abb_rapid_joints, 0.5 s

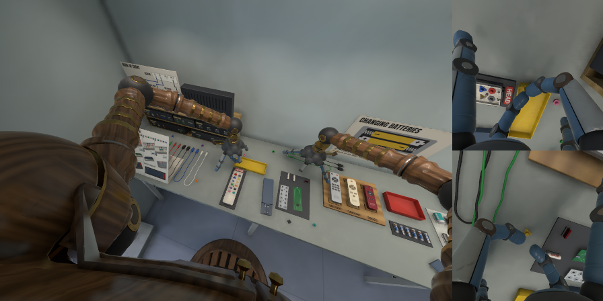R joints 41 79 -110 82 81 -69 -109, 740 -256 39, 0 1 -100, -90 44 0, 17, tips 0 -19 163, 144 0 159, 0 18 163, -146 0 158. L joints 38 89 -120 103 81 -60 -54, 635 175 57, 0 0 -100, 53 85 0, 1, tips 0 9 163, 126 0 173, 0 -11 163, -122 0 174. Torso joints 402. Base. Head 20 52. Camera 109 25 840, 58 21 -79, 34 -94 0
T_ROB_R: MoveAbsJ [41.3,78.8,-109.9,82.4,81.0,-68.6,-109.0], vmax, fine, tool0;
T_ROB_R: g_MoveTo 17.3;
T_ROB_R: Set_thumb [0.0,-18.7,163.0];
T_ROB_R: Set_index [144.4,-0.2,159.1];
T_ROB_R: Set_middle [0.4,18.2,162.6];
T_ROB_R: Set_ring [-145.8,0.1,157.6];
T_ROB_L: MoveAbsJ [38.3,89.0,-120.5,103.0,80.9,-60.3,-54.3], vmax, fine, tool0;
T_ROB_L: g_MoveTo 0.7;
T_ROB_L: Set_thumb [0.0,9.4,163.4];
T_ROB_L: Set_index [126.0,0.0,172.9];
T_ROB_L: Set_middle [-0.3,-10.9,163.2];
T_ROB_L: Set_ring [-121.9,0.0,174.2];
Set_torso [401.8];
Set_base [0.0,0.0,0.0];
Set_head [20.0,51.6];

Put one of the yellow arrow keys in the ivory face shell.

T_ROB_R: MoveAbsJ [41.4,78.9,-109.8,82.5,81.1,-68.7,-109.0], vmax, fine, tool0;
T_ROB_R: g_MoveTo 17.0;
T_ROB_R: Set_thumb [0.0,-18.7,162.9];
T_ROB_R: Set_index [146.1,-0.2,158.1];
T_ROB_R: Set_middle [0.4,18.3,162.6];
T_ROB_R: Set_ring [-145.7,0.1,157.7];
T_ROB_L: MoveAbsJ [38.3,88.4,-119.8,107.9,78.3,-62.0,-30.0], vmax, fine, tool0;
T_ROB_L: g_MoveTo 0.0;
T_ROB_L: Set_thumb [0.0,6.5,161.0];
T_ROB_L: Set_index [131.7,0.0,168.9];
T_ROB_L: Set_middle [-0.2,-5.7,159.6];
T_ROB_L: Set_ring [-122.0,0.0,174.2];
Set_torso [400.3];
Set_head [19.9,51.6];
